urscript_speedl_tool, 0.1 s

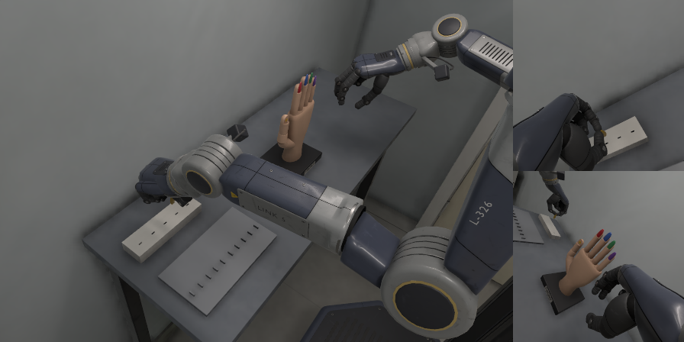R 262 482 752, -28 96 3, -96 -28 1, 30, tips 15 24 124, 24 69 125, 6 69 125, -10 40 66, -21 39 59. L -115 559 489, 0 99 16, 84 9 -54, 0, tips 18 -38 106, 19 -51 107, 7 -43 64, -10 -41 57, -22 -41 51. Base. Camera 650, 6 69 72, 100 -9 0

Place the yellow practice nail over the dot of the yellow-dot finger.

speedl(in_tool([0.000, 0.000, 0.000, 0.00, 0.00, 0.00]), a=5) # right
rq_move(175) # right
set_thumb([0.000, 0.000, 0.000]) # right
set_index([0.000, 0.000, 0.000]) # right
set_middle([0.000, 0.000, 0.000]) # right
set_ring([0.000, 0.000, 0.000]) # right
set_little([0.000, 0.000, 0.000]) # right
speedl(in_tool([0.187, 0.096, -0.068, 0.09, 0.00, 0.10]), a=5) # left
rq_move(255) # left
set_thumb([0.000, 0.000, 0.000]) # left
set_index([0.000, 0.000, 0.000]) # left
set_middle([0.000, 0.000, 0.000]) # left
set_ring([0.000, 0.000, 0.000]) # left
set_little([0.000, 0.000, 0.000]) # left
set_base([0.000, 0.000, 0.00])
